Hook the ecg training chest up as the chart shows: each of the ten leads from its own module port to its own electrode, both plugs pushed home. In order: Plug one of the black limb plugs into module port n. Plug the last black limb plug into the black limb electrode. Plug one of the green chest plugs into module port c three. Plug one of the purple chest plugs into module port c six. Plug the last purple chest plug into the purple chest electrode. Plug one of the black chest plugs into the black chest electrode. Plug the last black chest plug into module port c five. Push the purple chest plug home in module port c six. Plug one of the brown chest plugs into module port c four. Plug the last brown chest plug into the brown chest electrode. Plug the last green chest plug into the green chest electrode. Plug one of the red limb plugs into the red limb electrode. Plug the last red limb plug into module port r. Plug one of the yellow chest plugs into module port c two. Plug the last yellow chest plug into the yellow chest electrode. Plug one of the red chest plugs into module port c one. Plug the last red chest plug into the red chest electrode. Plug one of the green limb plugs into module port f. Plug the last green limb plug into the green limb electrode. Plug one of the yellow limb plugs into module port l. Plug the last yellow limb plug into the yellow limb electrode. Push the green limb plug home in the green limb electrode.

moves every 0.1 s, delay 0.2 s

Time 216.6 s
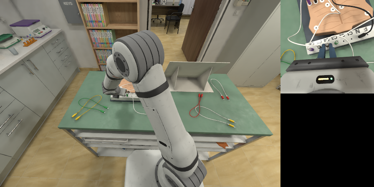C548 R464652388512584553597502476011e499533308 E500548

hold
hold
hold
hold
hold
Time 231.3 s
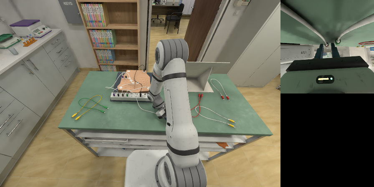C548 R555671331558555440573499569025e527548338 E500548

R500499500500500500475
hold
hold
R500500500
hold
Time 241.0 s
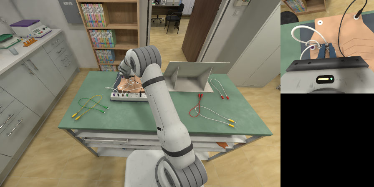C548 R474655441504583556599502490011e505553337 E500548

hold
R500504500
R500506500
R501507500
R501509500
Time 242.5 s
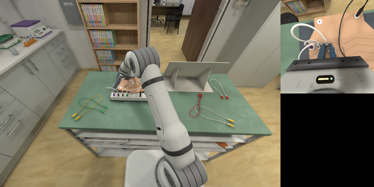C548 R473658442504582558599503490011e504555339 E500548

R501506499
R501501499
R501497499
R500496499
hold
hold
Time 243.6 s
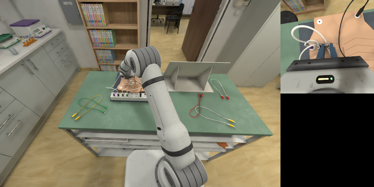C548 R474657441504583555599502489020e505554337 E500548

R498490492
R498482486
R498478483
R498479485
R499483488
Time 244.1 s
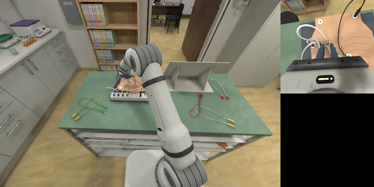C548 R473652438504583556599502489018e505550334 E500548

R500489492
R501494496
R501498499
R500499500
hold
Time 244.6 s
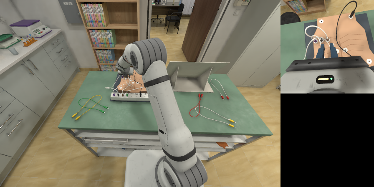C548 R473645433504583556599503489018e506544328 E500548

hold
R500489498500500500510
R502478495499500499500
R509473484496498494500
R518476475493497489500
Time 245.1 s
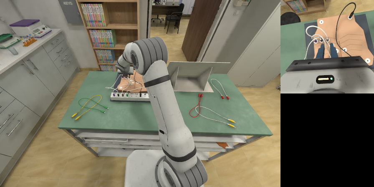C548 R473643432504583555599502489018e507543327 E500548

R523486471491496487500
R526496471489495486500
R528502471488495486500
R529502471488495486500
R529501471487495487500
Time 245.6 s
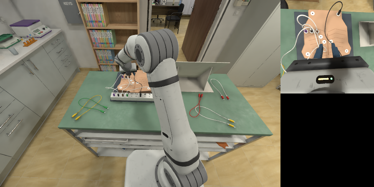C548 R484634418518588543598481498028e510535319 E500548

R529501471486496488500
R528501472486495488500
R527502472486495489500
R527502472486495489500
R528501471485495490500
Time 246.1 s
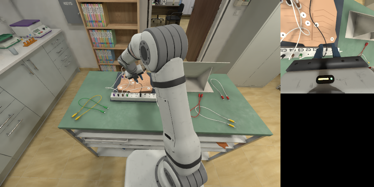C548 R498636404534590526592462513028e514531315 E500548

R527501472484495491500
R526501473484495491500
R527502473484495492500
R527502472484495493500
R527501472483495494500
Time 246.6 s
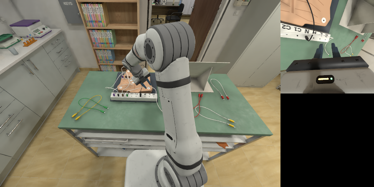C548 R514637386549587503581453536028e516530314 E500548

R527500473483495494500
R526500473483496495500
R526500473483496496500
R527501473482496496500
R527502473482496496500
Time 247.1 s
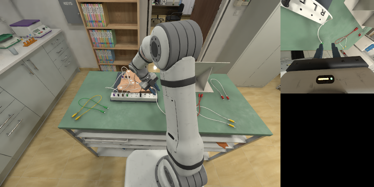C548 R527637372558580484573458555028e520529313 E500548

R526503474482496497500
R524502474482496498500
R524501474482497499500
R524502474482498500500
R524509475482498500500
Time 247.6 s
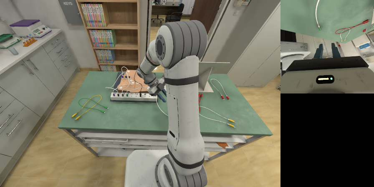C548 R543638355564567462565478573028e523529315 E500548

R523518477484498500500
R514532485489498500500
R505543493495499500500
R501545499
R501540501
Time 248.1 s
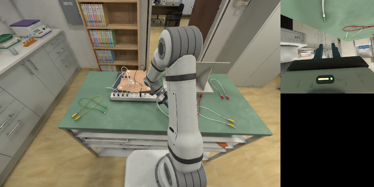C548 R553647344565555448563499578028e526534324 E500548

R502529500
R501518499
R500509499
hold
hold
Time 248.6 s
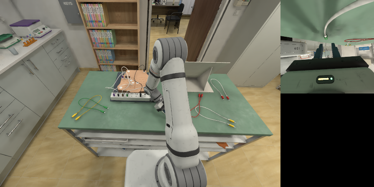C548 R554664344565555448563499578028e525546336 E500548

hold
R500502500
R500504500
R500506500
R499507499
R498508499
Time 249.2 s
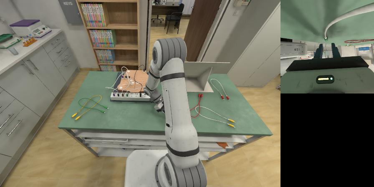C548 R554665344565555448563499578028e524547337 E500548

R498508499
R499508499
R500507499
R500505500
R500503500
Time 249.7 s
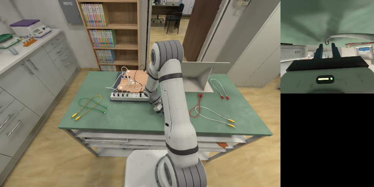C548 R553669344565555448563499578028e523550339 E500548

hold
R500501499
hold
hold
R500501499500500500472
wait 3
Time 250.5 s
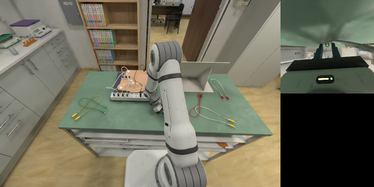C548 R553671344566555448563499578028e523551340 E500548

hold
hold
hold
hold
R497491501
R494480503500499501500
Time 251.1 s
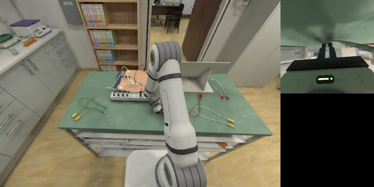C548 R553671343566555448563499578011e523551340 E500548

R489469507501499502500
R484462510502499502500
R479460512502498503500
R476461512502496505500
R476461512503496505500
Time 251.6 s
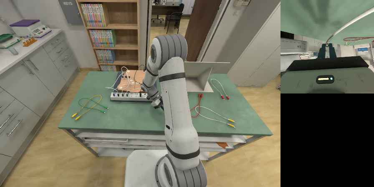C548 R548659346565557450562499579011e522542332 E500548

R475461513503497505500
R475461514503497505500
R474462515503496506500
R475462514503496506500
R476461512503497505500
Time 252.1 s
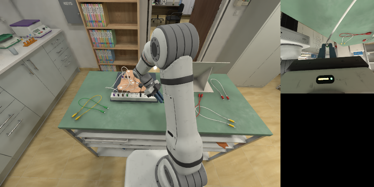C548 R535638353562566458556500583011e521531317 E500548

R476461513503497505500
R475462514503496506500
R476463515503496506500
R477464515503496505500
R478464515503496505500
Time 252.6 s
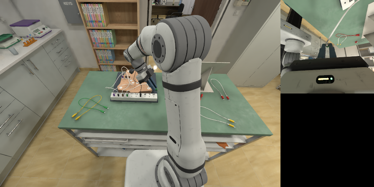C548 R520615362557575467549501587011e520525307 E500548

R478463515503496506500
R478462514503497506500
R475462515504497506500
R470469520505496508500
R466479526505496511500
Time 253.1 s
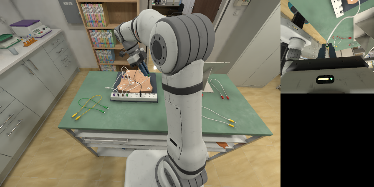C548 R508594370550583476543501590011e519524304 E500548

R466492533505497514500
R466501538505497515500
R466504540506497516500
R466505540507497516500
R467505540507498516500
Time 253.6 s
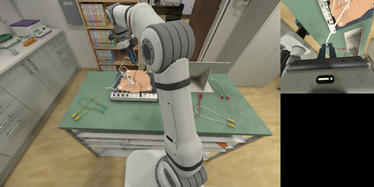C548 R492587384534593485538501593011e515528311 E500548

R467506540507499516500
R472511537508503515500
R481516532508508513500
R492519525508513510500
R501522519508515507500
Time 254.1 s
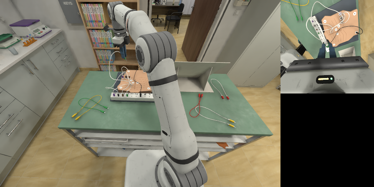C548 R473591406505600499537499593011e511538323 E500548

R505523515508516506500
R506523514508517506500
R505524514507517505500
R504523514507516505500
R504522514507516505500
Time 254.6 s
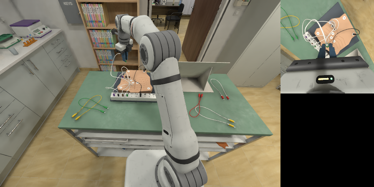C548 R473603417494599514563493578011e514537324 E500548

R504522514507516505500
R503522514507516505500
R502521514507516505500
R503521512507516505500
R503523509508516505500
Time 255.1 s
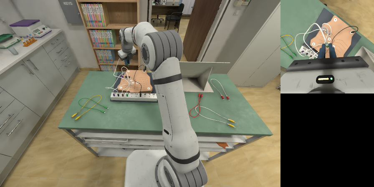C548 R474615426491595528583492554011e515537324 E500548

R503525507508517505500
R503525504507517505500
R504525503507516505500
R504526502507516505500
R504527503507516505500
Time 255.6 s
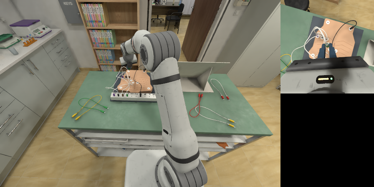C548 R476628431494590543597495525011e514538325 E500548

R504530504506516504500
R503533503505512504500
R501534502504508503500
R500526501502505502500
R500517500
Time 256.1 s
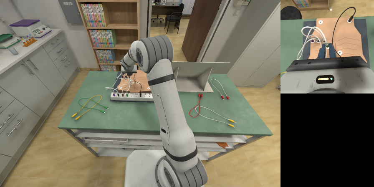C548 R478644433499584554600501499011e511542328 E500548

R500508499500500500500
R501503499
hold
hold
hold
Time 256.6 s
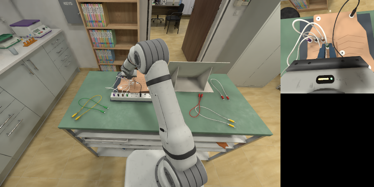C548 R478651434500584555600502497011e509546331 E500548

R501501499
R501503499
R501504498
R500504498
R500504499
R500503500
R500503500
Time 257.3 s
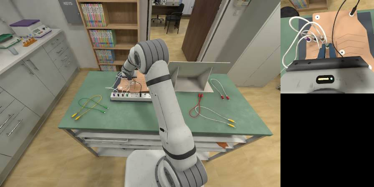C548 R478653433500584555600502497011e509546332 E500548

R500503500
R500504500
R500505500
hold
R501504499
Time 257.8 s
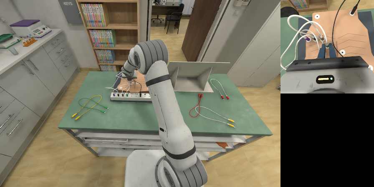C548 R478654433500583555600502497011e509547332 E500548

hold
hold
R501504498
R501506498
R500508498
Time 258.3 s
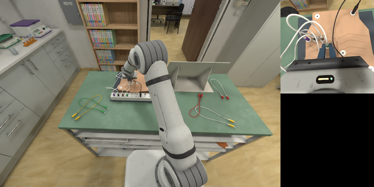C548 R478655433499583555600503497011e509547333 E500548

R500507498
R500509498
R500511499
R501512498
R501511498
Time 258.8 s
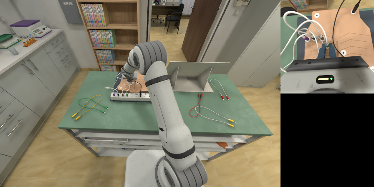C548 R478656434500583556600502497011e508548334 E500548

R501513498
R501515498
R501516498
hold
hold
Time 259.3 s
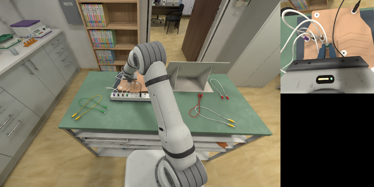C548 R478657434500582557600503497011e508549335 E500548

R501511498
R501506498
R501501497
R502498497
R502497497
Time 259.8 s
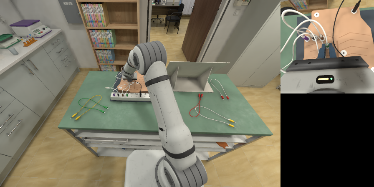C548 R478657433500583556600502497011e508548333 E500548

hold
hold
R501497497500501499514
R501497497500501499509
hold
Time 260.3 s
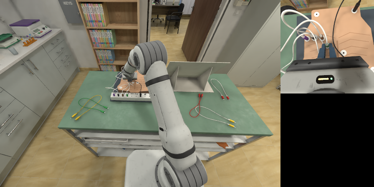C548 R478657433499583555600503497011e509548333 E500548

hold
R500496498
R500490493
R501482487
R501476483
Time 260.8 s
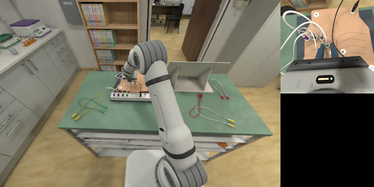C548 R478656432500583555600502496020e508547332 E500548

R500476485
R499479488
R499486493
R500493497
R500498499
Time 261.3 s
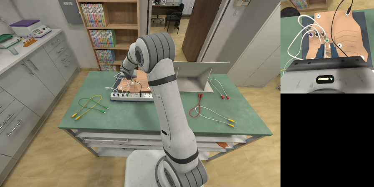C548 R478644425500583555600502496020e510539324 E500548

hold
hold
R505495492500500500489
R510489482
R515482470
R519479463
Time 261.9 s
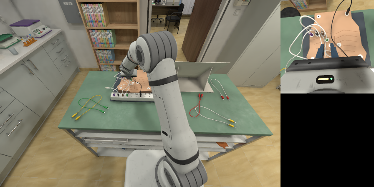C548 R479642423501584555600502496020e511537321 E500548

R525481462498503502500
R530485466496507504500
R530492477494512505500
R526497487493515506500
R523500494493515507500
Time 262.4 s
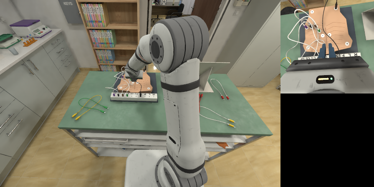C548 R490633406500585553600505492009e520525306 E500548

R522499496493515508500
R524500497493516508500
R524501497494516508500
R524501496494515508500
R524500495494515508500
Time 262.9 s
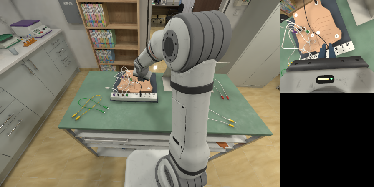C548 R504632402502591542592515463009e526523303 E500548

R523500496495516508500
R522501496495516508500
R523501496495515509500
R524501496495515509500
R525501497496515509500
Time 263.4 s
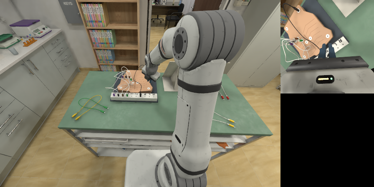C548 R517632400498595532574523437009e531522304 E500548

R524501497496515509500
R524501497497515510500
R523502498497515510500
R522502498497516509500
R522502497497516509500
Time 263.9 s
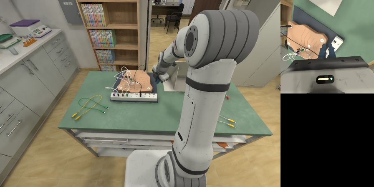C548 R530633399489596527549529417009e537522304 E500548

R523502495498515510500
R524502495499515510500
R524502496499515509500
R523502496499515509500
R524501496499516510500
